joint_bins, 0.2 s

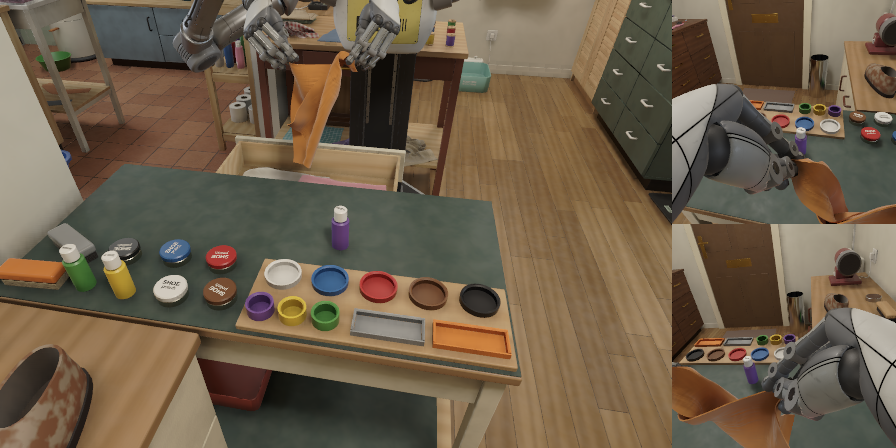R joints 39 53 -4 121 -121 79 -109, 592 -173 1073, 23 64 -74, 97 -22 11, 0, tips 20 58 129, 30 56 136, 6 44 131, -11 51 132. L joints 116 48 -104 130 49 -70 158, 606 -32 1082, 30 -45 -84, -89 -44 -8, 0, tips 19 -52 133, 29 -58 137, 6 -44 131, -11 -51 131. Torso joints 650. Base. Camera 1506 62 1376, -77 -11 -63, -15 99 0

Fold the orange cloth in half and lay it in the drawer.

152 135 115 124 131 148 121 1 128 128 128 128 128 128 128 128 128 128 128 128 101 142 132 134 86 146 129 0 128 128 128 128 128 128 128 128 128 128 128 128 129 128 128 128
